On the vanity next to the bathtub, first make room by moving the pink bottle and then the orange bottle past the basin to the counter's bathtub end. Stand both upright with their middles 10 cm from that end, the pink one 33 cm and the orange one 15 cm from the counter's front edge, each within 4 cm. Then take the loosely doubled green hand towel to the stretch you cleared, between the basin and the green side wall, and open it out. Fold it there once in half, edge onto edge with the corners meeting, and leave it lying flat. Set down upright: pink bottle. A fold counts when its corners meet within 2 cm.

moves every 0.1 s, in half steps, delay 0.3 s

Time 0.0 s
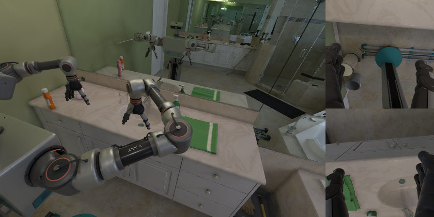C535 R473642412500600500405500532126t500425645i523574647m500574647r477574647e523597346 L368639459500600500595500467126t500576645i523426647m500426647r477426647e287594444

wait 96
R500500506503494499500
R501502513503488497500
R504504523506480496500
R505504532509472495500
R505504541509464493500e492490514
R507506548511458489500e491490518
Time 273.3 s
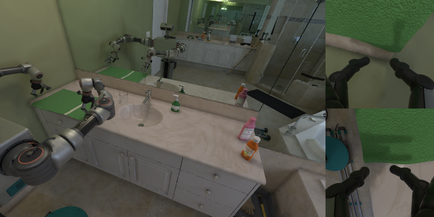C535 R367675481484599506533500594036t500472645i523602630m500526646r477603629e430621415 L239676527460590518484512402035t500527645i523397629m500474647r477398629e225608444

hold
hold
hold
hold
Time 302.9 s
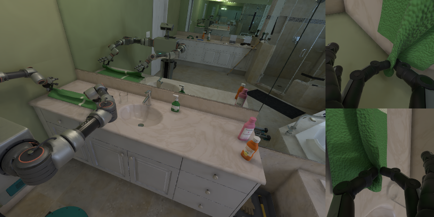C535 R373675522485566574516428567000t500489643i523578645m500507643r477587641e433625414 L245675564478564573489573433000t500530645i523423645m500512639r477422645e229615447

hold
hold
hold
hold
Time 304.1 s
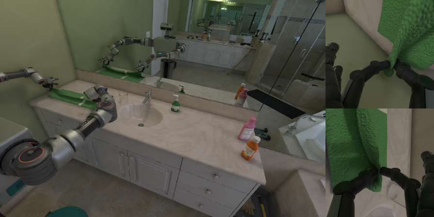C535 R373675522485566574516428567000t500489643i523578645m500507643r477587641e433625414 L245675564478564573489573433000t500530645i523423645m500512639r477422645e229615447

hold
hold
hold
hold
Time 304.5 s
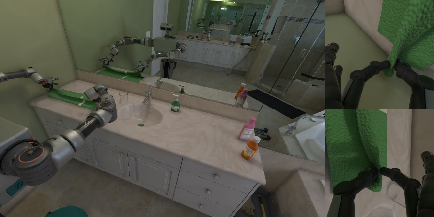C535 R373675522485566574516428567000t500489643i523578645m500507643r477587641e433625414 L245675564478564573489573433000t500530645i523423645m500512639r477422645e229615447

hold
hold
hold
hold
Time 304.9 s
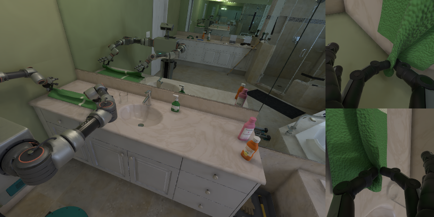C535 R373675522485566574516428567000t500489643i523578645m500507643r477587641e433625414 L245675564478564573489573433000t500530645i523423645m500512639r477422645e229615447

hold
hold
hold
hold
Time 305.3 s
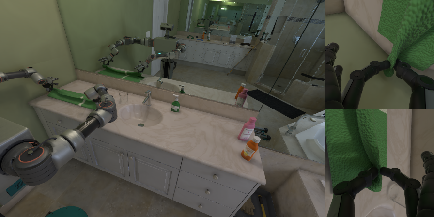C535 R373675522485566574516428567000t500489643i523578645m500507643r477587641e433625414 L245675564478564573489573433000t500530645i523423645m500512639r477422645e229615447

hold
hold
hold
hold
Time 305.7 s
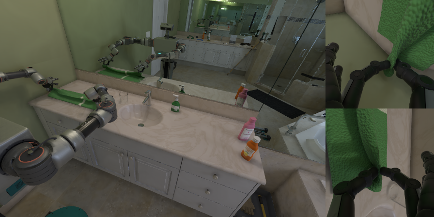C535 R373675522485566574516428567000t500489643i523578645m500507643r477587641e433625414 L245675564478564573489573433000t500530645i523423645m500512639r477422645e229615447

hold
hold
hold
hold
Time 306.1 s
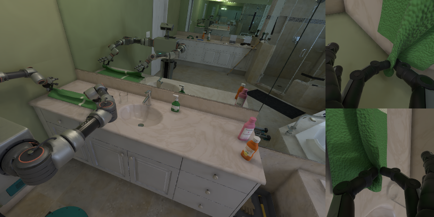C535 R373675522485566574516428567000t500489643i523578645m500507643r477587641e433625414 L245675564478564573489573433000t500530645i523423645m500512639r477422645e229615447

hold
hold
hold
hold
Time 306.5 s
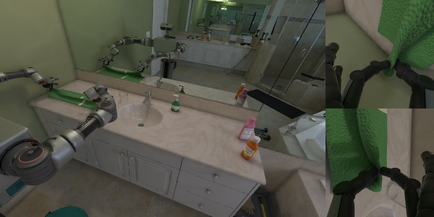C535 R373675522485566574516428567000t500489643i523578645m500507643r477587641e433625414 L245675564478564573489573433000t500530645i523423645m500512639r477422645e229615447

hold
hold
hold
hold
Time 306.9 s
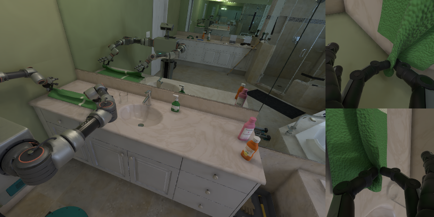C535 R373675522485566574516428567000t500489643i523578645m500507643r477587641e433625414 L245675564478564573489573433000t500530645i523423645m500512639r477422645e229615447

hold
hold
hold
hold
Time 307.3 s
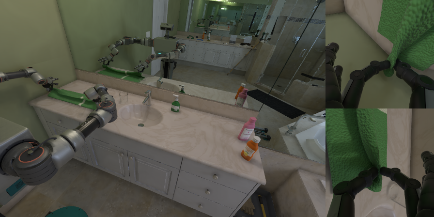C535 R373675522485566574516428567000t500489643i523578645m500507643r477587641e433625414 L245675564478564573489573433000t500530645i523423645m500512639r477422645e229615447

hold
hold
hold
hold
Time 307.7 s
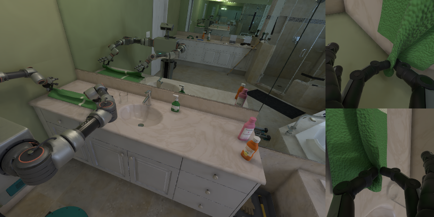C535 R373675522485566574516428567000t500489643i523578645m500507643r477587641e433625414 L245675564478564573489573433000t500530645i523423645m500512639r477422645e229615447

hold
hold
hold
R501506503 L500504504503500499500
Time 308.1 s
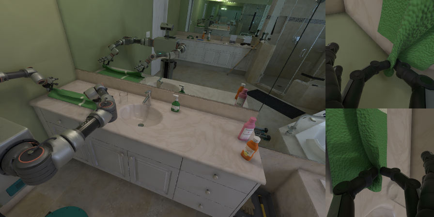C535 R373675522485566574516428567000t500489643i523578645m500507643r477587641e433625414 L245675564478564573489573433000t500530645i523423645m500512639r477422645e229615447

R505512510503498499500 L502510512
R508522518505498498500 L505516519504502500500
R509530525507498498500 L508522524507502498500
R509534527509496499500 L507526526507502498500
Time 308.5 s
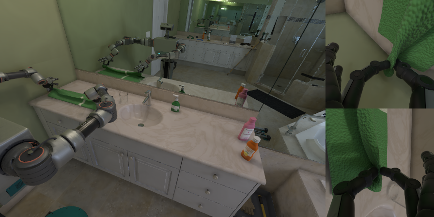C535 R373676522485565574516428567000t500489643i523578645m500507643r477587641e432625414 L245676565479564574490574433000t500530645i523423645m500512639r477422645e229615447

R510534530509496499500 L509526527507502498500
R512534529509498499500 L507526526508500497500
R511530526508498497500 L506524524508500497500
R507524520507498498500 L505518519
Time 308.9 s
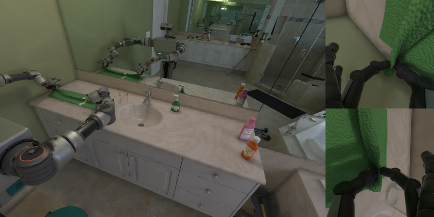C535 R375683528483562577513424564000t500489643i523578645m500507643r477587641e430630414 L247681571480561577489577437000t500530645i523423645m500512639r477422645e233618450

R504516512504500500500 L504512512504502500500
R502506505503500499500
hold
hold
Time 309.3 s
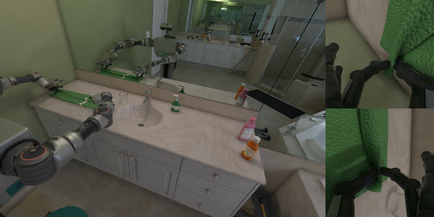C535 R377689533483558580512421560000t500489643i523578645m500507643r477587641e425637415 L248685576482558580491579440001t500530645i523423645m500512639r477422645e239623453

hold
hold
hold
hold
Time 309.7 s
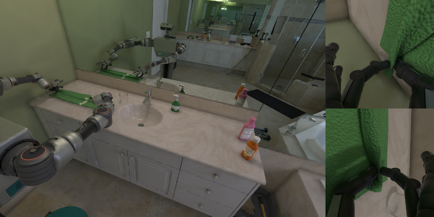C535 R377689533483558580511420560000t500489643i523578645m500507643r477587641e424637415 L248685576482557580490580441001t500530645i523423645m500512639r477422645e239624453

L500500500
hold
hold
hold
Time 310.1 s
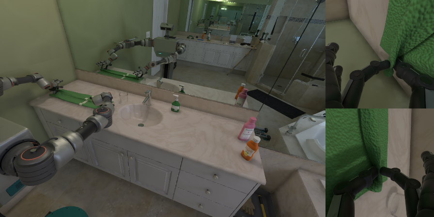C535 R377689533483558580511420560000t500489643i523578645m500507643r477587641e424637415 L248685576482557580490580441001t500530645i523423645m500512639r477422645e239624453

hold
hold
hold
hold
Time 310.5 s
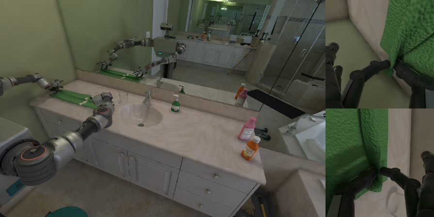C535 R377689533483558580511421560000t500489643i523578645m500507643r477587641e424637415 L248686576482557580490580441001t500530645i523423645m500512639r477422645e239624453

hold
hold
hold
hold
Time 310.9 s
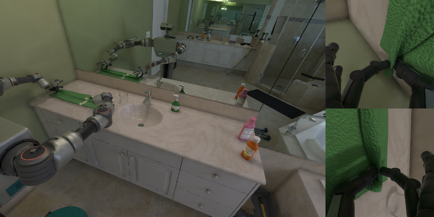C535 R377689533483558580511421560000t500489643i523578645m500507643r477587641e424637415 L248686576482557580490580441001t500530645i523423645m500512639r477422645e239624453

hold
hold
hold
hold
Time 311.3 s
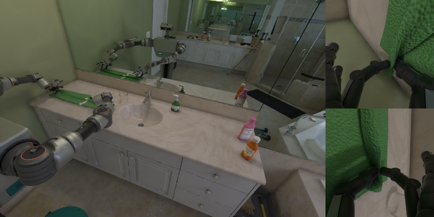C535 R377689533483558580511421560000t500489643i523578645m500507643r477587641e424637415 L248686576482557580490580441001t500530645i523423645m500512639r477422645e239624453

hold
hold
hold
hold
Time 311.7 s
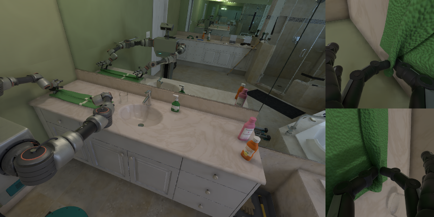C535 R377689533483558580511421560000t500489643i523578645m500507643r477587641e424637415 L248686576482557580490580441001t500530645i523423645m500512639r477422645e239624453

hold
hold
hold
hold
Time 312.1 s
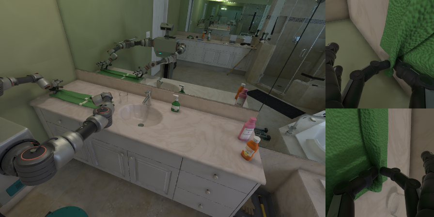C535 R377689533483558580511421560000t500489643i523578645m500507643r477587641e424637415 L248686576482557580490580441001t500530645i523423645m500512639r477422645e239624453

hold
hold
hold
hold
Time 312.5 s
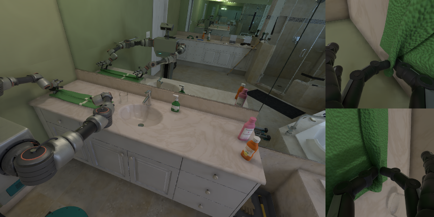C535 R377689533483558580511421560000t500489643i523578645m500507643r477587641e424637415 L248686576482557580490580441001t500530645i523423645m500512639r477422645e239624453

hold
hold
hold
hold
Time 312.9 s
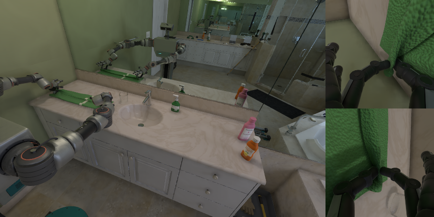C535 R377689533483558580511421560000t500489643i523578645m500507643r477587641e424637415 L248686576482557580490580441001t500530645i523423645m500512639r477422645e239624453

hold
hold
hold
hold
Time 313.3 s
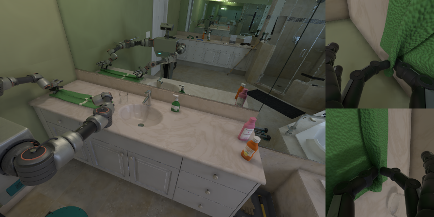C535 R377689533483558580511421560000t500489643i523578645m500507643r477587641e424637415 L248686576482557580490580441001t500530645i523423645m500512639r477422645e239624453

hold
hold
hold
hold
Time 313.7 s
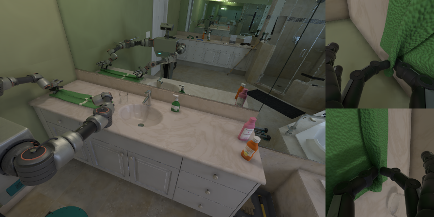C535 R377689533483558580511421560000t500489643i523578645m500507643r477587641e424637415 L248686576482557580490580441001t500530645i523423645m500512639r477422645e239624453

hold
hold
hold
hold
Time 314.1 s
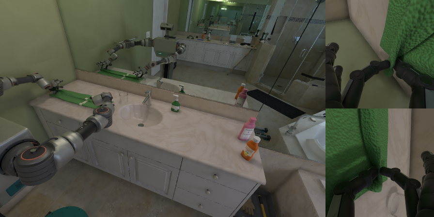C535 R377689533483558580511421560000t500489643i523578645m500507643r477587641e424637415 L248686576482557580490580441001t500530645i523423645m500512639r477422645e239624453

hold
hold
hold
hold
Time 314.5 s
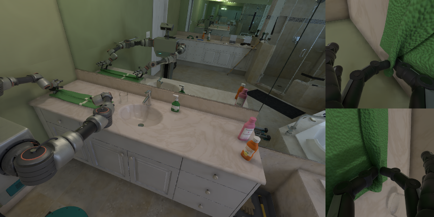C535 R377689533483558580511421560000t500489643i523578645m500507643r477587641e424637415 L248686576482557580490580441001t500530645i523423645m500512639r477422645e239624453

hold
hold
hold
hold
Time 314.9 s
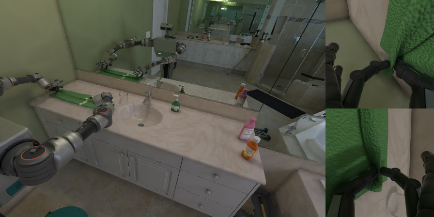C535 R377689533483558580511421560000t500489643i523578645m500507643r477587641e424637415 L248686576482557580490580441001t500530645i523423645m500512639r477422645e239624453

hold
hold
hold
hold
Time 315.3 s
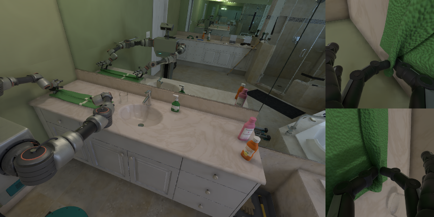C535 R377689533483558580511421560000t500489643i523578645m500507643r477587641e424637415 L248686576482557580490580441001t500530645i523423645m500512639r477422645e239624453

hold
hold
hold
hold
